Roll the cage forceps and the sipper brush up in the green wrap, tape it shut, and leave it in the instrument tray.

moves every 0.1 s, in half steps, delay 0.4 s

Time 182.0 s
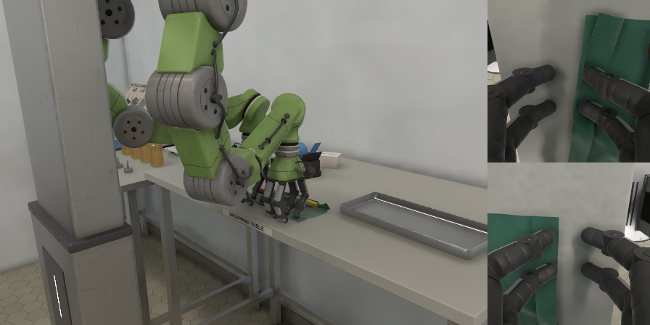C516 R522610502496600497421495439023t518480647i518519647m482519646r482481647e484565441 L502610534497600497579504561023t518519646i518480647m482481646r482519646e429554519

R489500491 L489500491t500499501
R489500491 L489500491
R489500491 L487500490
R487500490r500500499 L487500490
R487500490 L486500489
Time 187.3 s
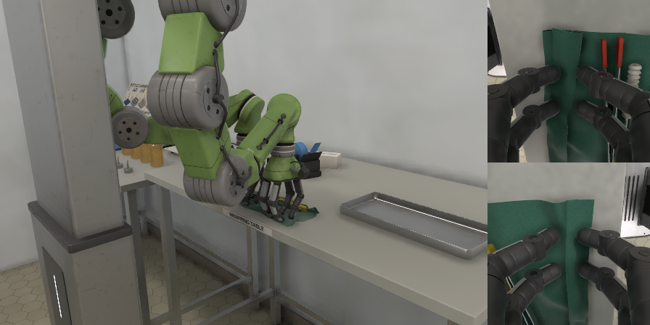C516 R520611504496600497418496443013t519485647i518515647m482516647r482485646e485566441 L499611535497600498581504559012t518513647i518485647m482484646r482514647e426554518

Rt500505500i500495500m500494500r500505500 Lt500496500i500505500m500505500r500495500
Rt500505500i500494500m500494500r500505500 L498504499t500494500i500506500m500505500r500495500
Rt500507499i500498499m500493499r500506499 Lt500499499i500502499m500505500r500495500
Rt499502499m500498499r500507499 Lm500506500r500493500
R500504497t499506497i500491496m500491496r500508497 L498504499m500507499r500493499
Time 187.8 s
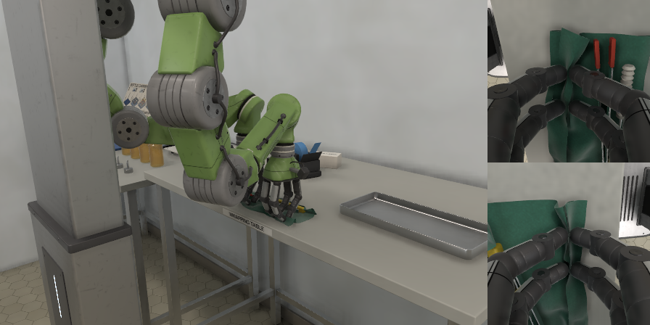C516 R519611504496600497418495443000t519493647i518509648m482508647r482492647e485566441 L499610535497600498581504559001t518507647i518491647m482491647r482507647e426554518

Rt500512494i500481492m500482492r500516492 Lt500494498i500507497m500507496r500492496
Rt500518491i500474487m500474486r500524487 Lt500488495i500516493m500517491r500484491
Rt500519490i500471485m500472484r500526485 Lt500483492i500523488m500525486r500476486
Lt500482491i500526487m500526486r500474485
Ri500472485
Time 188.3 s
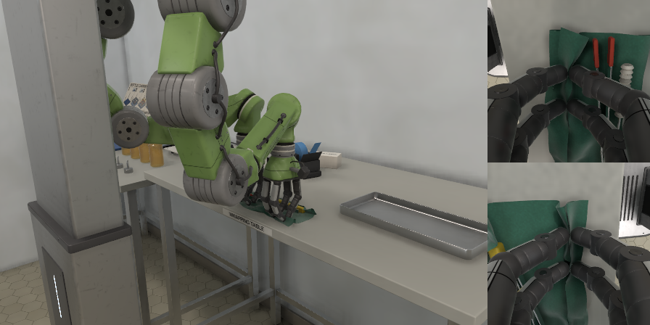C516 R520610504496600497418495443000t518494648i518509648m482508648r482493648e485566441 L499610535497600497581504559000t518507647i518491647m482490649r482506649e426554518

Lr500475485
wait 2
R500498500 L498498499
R502492501 L500492500
R505488504501500498500 L503488502503498500500
R505486504501498498500 L505484504
R505484504501498498500m500473485 L505482504
R506484505 L505482504501498498500
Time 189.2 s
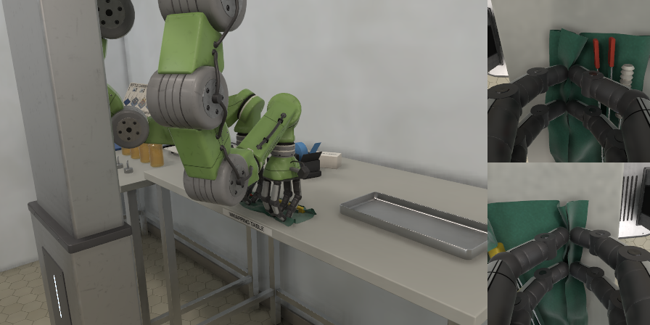C516 R520610504496600497418495443000t519494648i518509648m482507648r482493648e485566441 L499610535497600497581504559000t519507647i518492647m482491647r482505647e426554518

R508484506500498497500 L505484504
R508484506 L505484504
R509484507501498498500 L506484505501500498500
R512484507 L508484506
R511484509501500498500e505484509 L509484505e506500502
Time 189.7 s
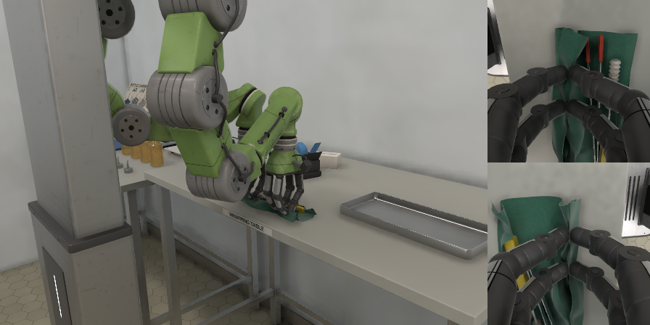C516 R522607505497600498418496442000t519494648i518509648m482507648r482493648e486565443 L500606536498600499580503560000t518507647i518492647m482491647r482505647e428553519

R513482510501498498500 L511484506
R513482510501498498500 L511484509501498498500
R514484511 L511486511
R516484512501500498500 L513484510
R517482514501498498500 L513486510501500498500
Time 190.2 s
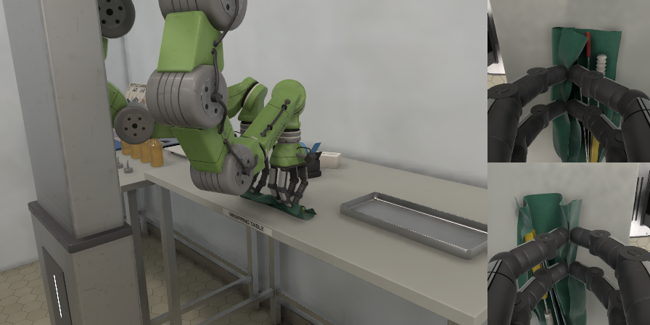C516 R525602508498600498419497441000t519494648i518509648m482507648r482493648e488561446 L503602538498600499580502560000t518507647i518492647m482491647r482505647e430552519

R517480514 L514484511
R517482514501498498500 L516482512
R519482515 L516484512501500498500
R518484516501500498500 L517486514
R513488513 L513488510
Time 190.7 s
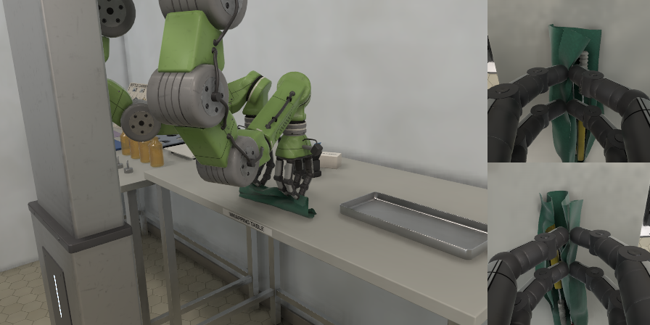C516 R529598511499600499420499440000t519494648i518509648m482507647r482493648e490559450 L506599540499600500579501561000t518507647i518492647m482491647r482505647e433551520

R506492505501500498500 L506492505
hold
hold
hold
hold
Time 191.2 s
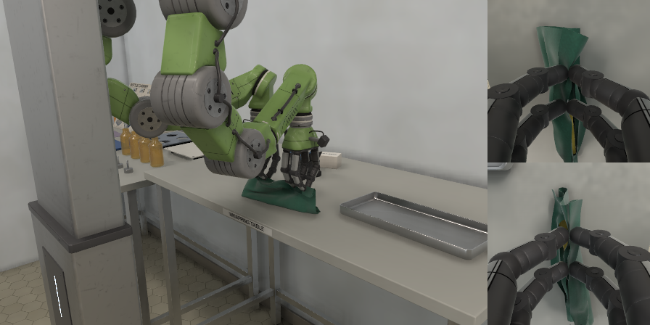C516 R534595515500600500420500440000t519494648i518509648m482507648r482493648e493557455 L510595544500600500579500561000t518507647i518492647m482491647r482505647e438549522

hold
hold
hold
hold
hold
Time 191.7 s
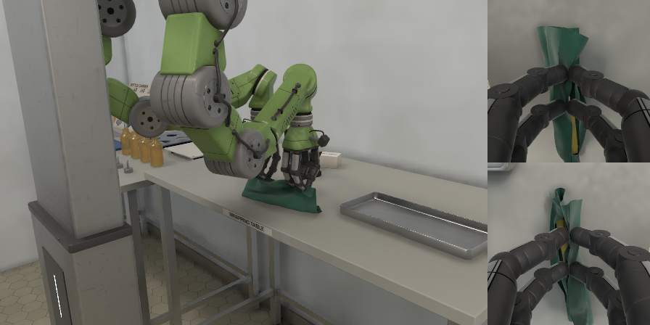C516 R534595515500600500420500440000t519494648i518509648m482507648r482493648e493557454 L510595544500600500579500561000t518507647i518492647m482491647r482505647e438549522

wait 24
R503498502 L502498501
R506496505 L505494504
R509492507 L509492507
R511492509e509486512 L511490509501498498500
R513492510 L513490510
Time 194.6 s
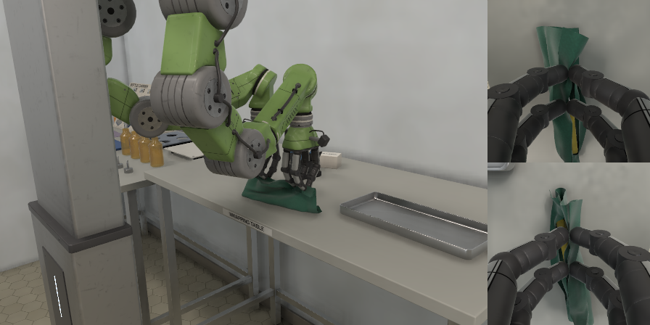C516 R534595515500600500420500440000t519494648i518509648m482507648r482493648e493557454 L510595544500600500579500561000t518507647i518492647m482491647r482505647e438549522

R513490510 L513490510
R513490510501498498500 L514490511
R514488511 L516486512
R514490511 L516486512
R514490511 L517488511
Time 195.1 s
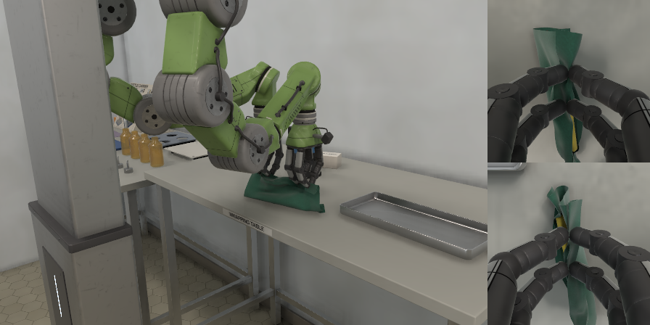C516 R536593517500600500420500440000t519494648i518509648m482507648r482493648e495555457 L513593546501600501579499562000t518507647i518492647m482491647r482505647e441547523

R513492510 L515488510
R511490509 L511490509
R509492507 L508490509501500498500
R505494507 L507494508
R502496504
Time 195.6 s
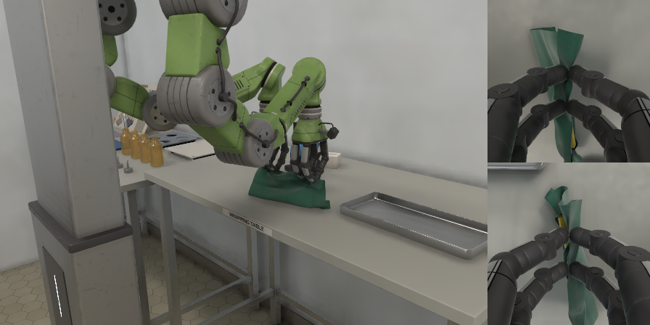C516 R540591520500600500421500439000t519494648i518509648m482507648r482493648e498553460 L517591549501600501579499562000t518507647i518492647m482491647r482505647e446545525

R500498500 L502498501
hold
L498498499
hold
hold
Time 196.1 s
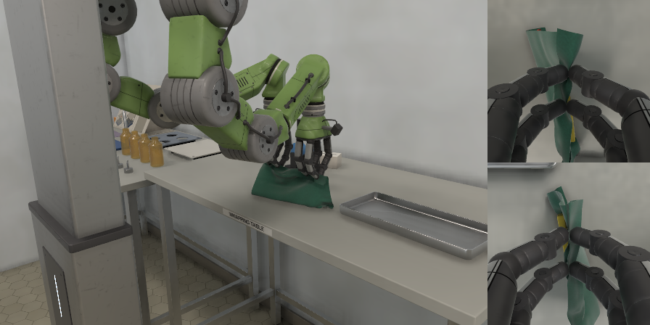C516 R543590522500600500421500439000t519494648i518509648m482507648r482493648e500552463 L520589551501600501579499562000t518507647i518492647m482491647r482505647e448544526

L497498498
hold
hold
hold
R498496499 L500494500
R498494499 L502490501
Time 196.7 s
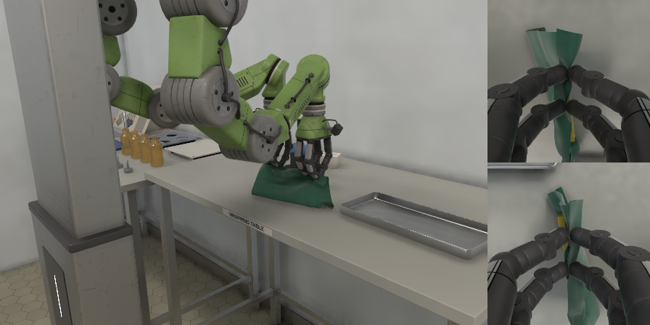C516 R543590522500600500421501439000t519494648i518509648m482507648r482493648e500552463 L520589551501600501579499562000t518507647i518492647m482491647r482505647e448544526

R500492500 L502488501
R500490500e502484501 L503488500e504498501
R500488500 L504486501
R498488499 L506484502
R500490500 L506486502499500502500
R500488500 L506484502
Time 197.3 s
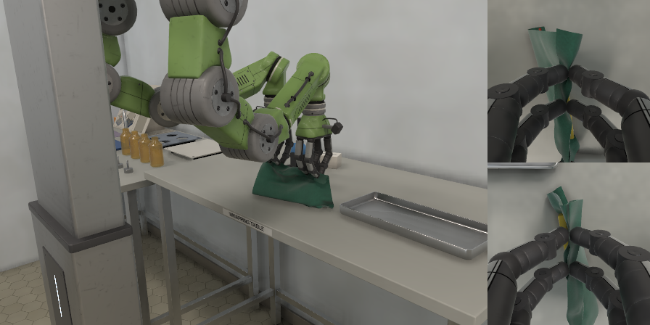C516 R543589523501600500421501439000t519494648i518509648m482507648r482493648e500551463 L520587552501600501579498562000t518507647i518492647m482491647r482505647e449543526

R500488500 L506484502
R500488500499500502500 L506482502
R500488500 L503484502
R500488500 L502486501
L502488501
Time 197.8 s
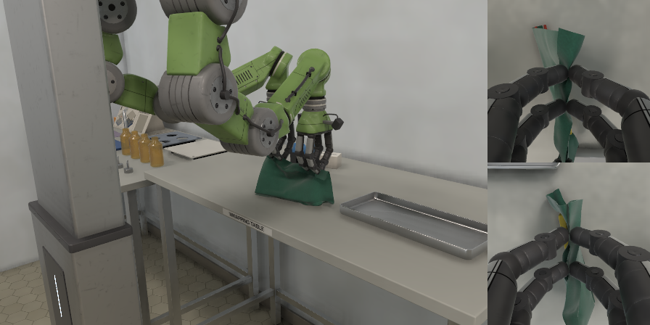C516 R543586523500600500421501439000t519494648i518509648m482507648r482493648e500549463 L522584552500600501579499562000t518507647i518492647m482491647r482505647e451541527

R500494497 L502488501500502500500
hold
hold
hold
hold
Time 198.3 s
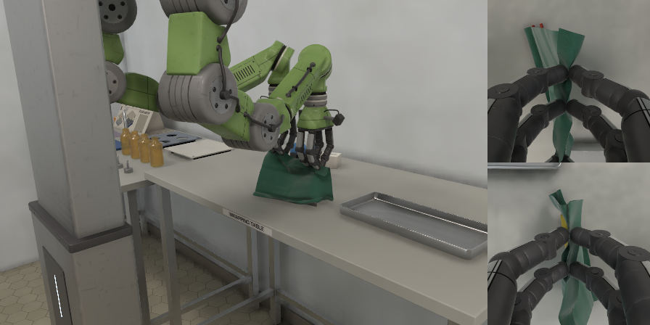C516 R544584523500600500421500439000t519494648i518509648m482507648r482493648e501546464 L524581553500600501579499561000t518507647i518492647m482491647r482505647e453539528

hold
hold
hold
hold
hold
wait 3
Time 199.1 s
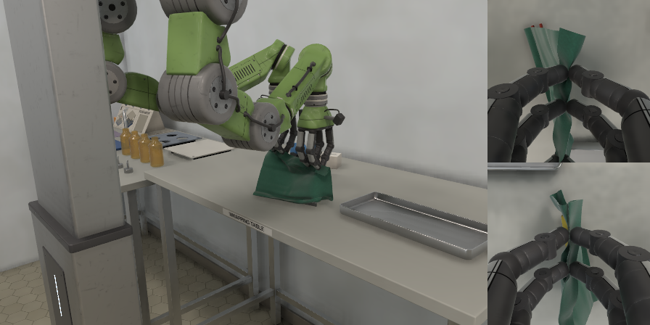C516 R544584523500600500421500439000t519494648i518509648m482507648r482493648e501546464 L524580553500600501579499561000t518507647i518492647m482491647r482505647e454538528

hold
hold
hold
hold
hold
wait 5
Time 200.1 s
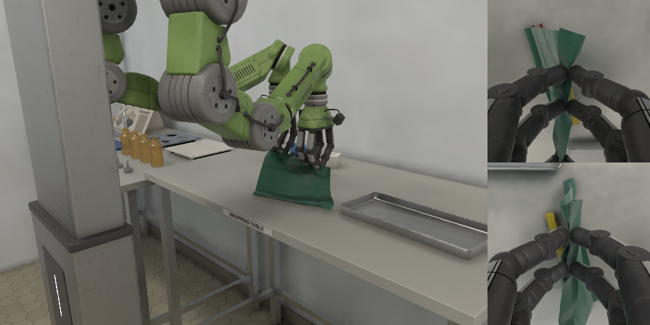C516 R544584523500600500421500439000t519494648i518509648m482507648r482493648e501546464 L524580553500600501579499561000t518507647i518492647m482491647r482505647e454538528

hold
hold
hold
hold
hold
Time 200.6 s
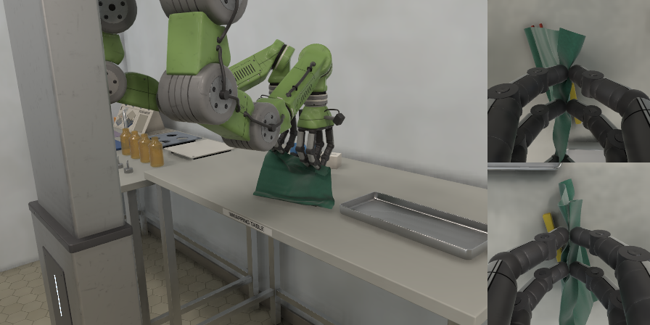C516 R544584523500600500421500439000t519494648i518509648m482507648r482493648e501546464 L524580553500600501579499561000t518507647i518492647m482491647r482505647e454538528

hold
hold
hold
hold
hold
